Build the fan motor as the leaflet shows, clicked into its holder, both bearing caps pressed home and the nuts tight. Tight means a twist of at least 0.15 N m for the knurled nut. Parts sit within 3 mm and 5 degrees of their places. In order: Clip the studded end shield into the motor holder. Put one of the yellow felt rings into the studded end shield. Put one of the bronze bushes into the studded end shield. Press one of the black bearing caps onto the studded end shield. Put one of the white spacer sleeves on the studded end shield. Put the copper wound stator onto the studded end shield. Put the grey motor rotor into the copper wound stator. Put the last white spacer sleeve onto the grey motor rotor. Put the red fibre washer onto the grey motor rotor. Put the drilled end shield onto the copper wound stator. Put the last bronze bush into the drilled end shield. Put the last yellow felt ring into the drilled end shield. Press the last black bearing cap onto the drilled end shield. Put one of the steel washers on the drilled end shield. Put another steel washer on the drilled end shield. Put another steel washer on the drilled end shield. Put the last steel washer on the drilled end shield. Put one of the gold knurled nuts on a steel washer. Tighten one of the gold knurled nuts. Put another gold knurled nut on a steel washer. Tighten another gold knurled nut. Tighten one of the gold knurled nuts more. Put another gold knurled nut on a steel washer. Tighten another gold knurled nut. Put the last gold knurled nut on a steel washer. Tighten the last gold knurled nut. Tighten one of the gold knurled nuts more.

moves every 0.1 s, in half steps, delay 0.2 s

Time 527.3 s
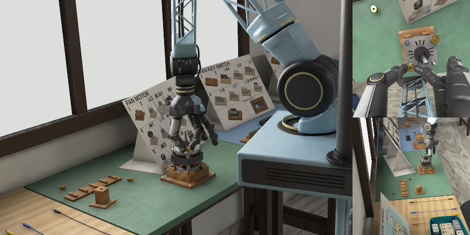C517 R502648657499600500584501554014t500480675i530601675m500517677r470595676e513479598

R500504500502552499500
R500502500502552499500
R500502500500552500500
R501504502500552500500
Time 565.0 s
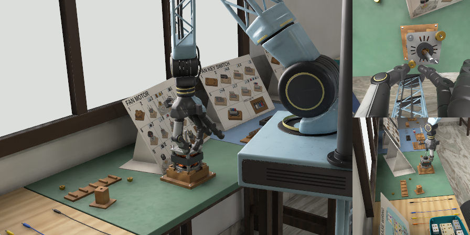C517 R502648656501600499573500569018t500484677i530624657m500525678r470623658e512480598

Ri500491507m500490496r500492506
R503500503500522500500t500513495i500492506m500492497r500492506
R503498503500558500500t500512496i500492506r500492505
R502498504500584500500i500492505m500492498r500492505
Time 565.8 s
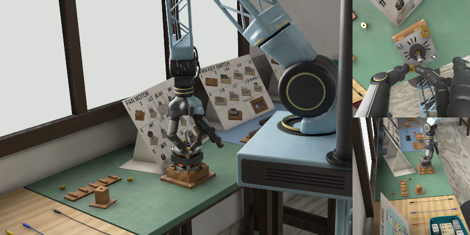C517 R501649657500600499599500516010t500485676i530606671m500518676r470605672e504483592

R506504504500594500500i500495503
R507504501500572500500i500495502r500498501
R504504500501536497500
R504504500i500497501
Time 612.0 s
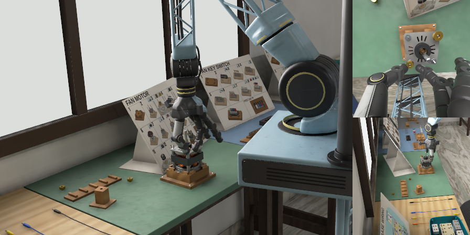C517 R504649656502600499573499568018t500480676i530609669m500521681r470608669e510481597

Ri500492504r500495503
Ri500494503
R491504509503526503500i500496502r500498501
R489504509501564502500i500496501
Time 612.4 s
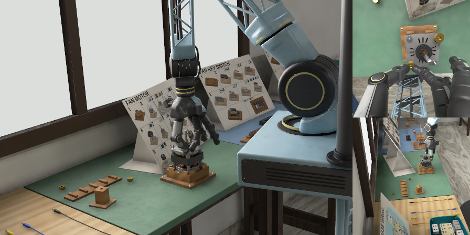C517 R503649656501600499572500569004t500484674i530599674m500511677r470600674e511480598

R489502509503588501500i500497501
R491502513503594501500r500499500
R494502511500592500500
R496504511500592500500r500498500
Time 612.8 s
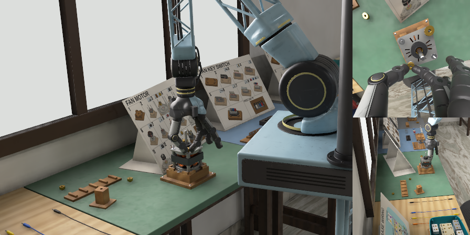C517 R503649656500600499596500529005t500483675i530594676m500511677r470599675e505483593

R498504510500594500500r500497501
R499504507502592499500
R499504507502566499500
R500504504502530499500
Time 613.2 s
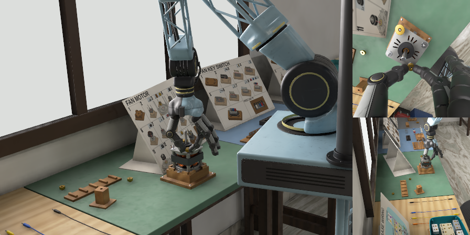C517 R502649656500600499593500462008t500482675i530594676m500512678r470596676e497488587

hold
hold
Rt500505498m500489496
Rt500501500m500497499
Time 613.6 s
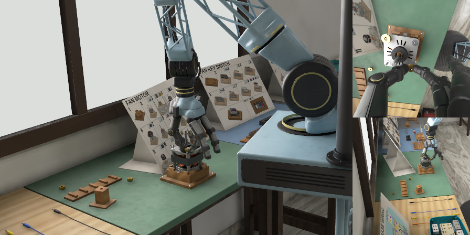C517 R502649657500600500583500444008t500482675i530594676m500514678r470595676e495489585

Rt500499500m500501500
hold
Rt500498500
Rm500500499
Rt500495500m500503499
Rt500489501i500513494m500510499r500512494
Rt500486502i500520489m500511500r500517491
Rt500486502i500522486m500507500r500517490
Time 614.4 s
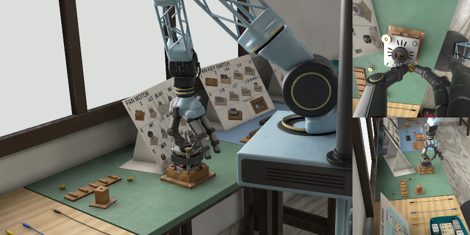C517 R502649657500600500583500444016t500479674i530598675m500519677r470598675e495489586

R498502501500490500500t500487502i500515489r500516489
R498502501500456500500i500511492r500513490
R500502500500426500500t500492502i500507495r500509493
R500504500498412501500m500500501
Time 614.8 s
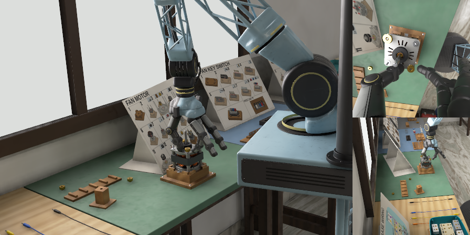C517 R502649657500600501590501456035t500467675i530620661m500525677r470620661e497487587

R499504498497410499500t500497502i500501499
R500502500499410498500t500503501i500501499r500502498e529486524
R500498500500410500500t500507500r500501499e532484523
R500498500500410500500t500508499i500503497
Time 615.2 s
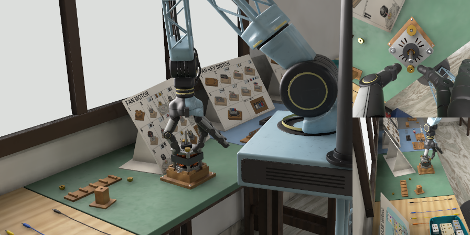C517 R502649657500600499595500530038t500465677i530622659m500526679r470624657e505483594

R498498505501422502500t500507499
R492498510501454502500
Rm500498499
hold
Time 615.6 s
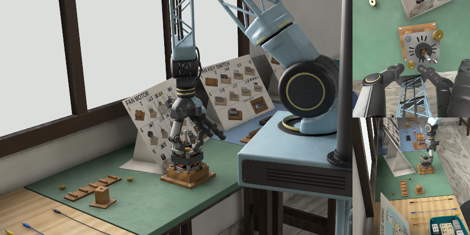C517 R504649655501600498573500568031t500471676i530622659m500526679r470624657e510481598

hold
Rt500503500i500502498m500496500
Rt500505500m500495500
Rt500505500m500494500
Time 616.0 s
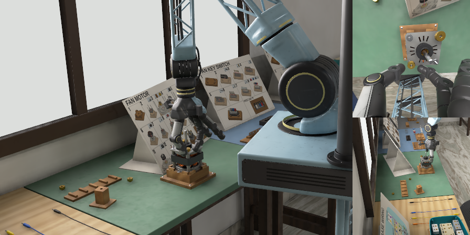C517 R504649655502600498573500568030t500473676i530622659m500526678r470624657e510481598

Rt500505500i500503497m500493499
R485500516t500505500m500493499
Rt500505500m500492499
Rt500505500
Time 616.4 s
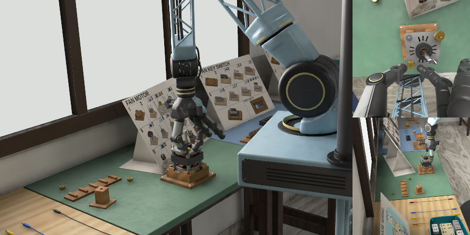C517 R504649655502600498574500568022t500479676i530621660m500524679r470624657e510481598

Rt500501500m500492499
Rt500500499m500491498
hold
Rm500490498
hold
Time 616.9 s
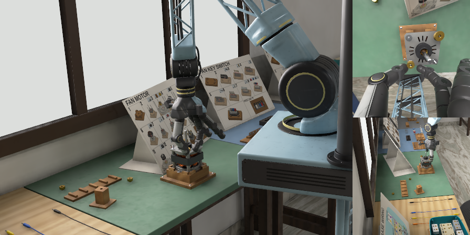C517 R504649656502600498574500568021t500479676i530621661m500524680r470624657e510481597

hold
Rm500490498
Rt500501500
hold
Rm500490498
Rt500501500
Rm500489498
hold
Rm500489498
Rm500488497
hold
Rm500488497
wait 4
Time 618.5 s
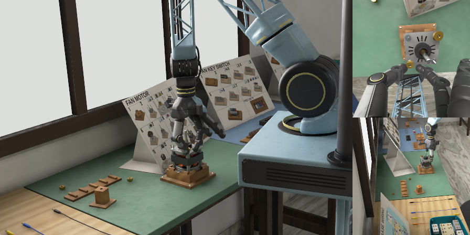C517 R504649656502600498574499568020t500479677i530621661m500522681r470624657e510481597

Rm500491497
Rt500504499i500503497m500489496r500499501
Rt500508497i500500499m500487495r500495504
Rt500511496i500496503m500483493r500493506
Ri500494504m500483493r500492506
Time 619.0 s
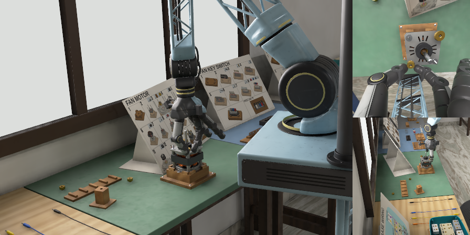C517 R504649655502600498573500568012t500481676i530619662m500516679r470623659e509481597

Ri500495504m500483493r500492506
Ri500497502r500492506
Rm500483493r500492505
Ri500499500r500492505
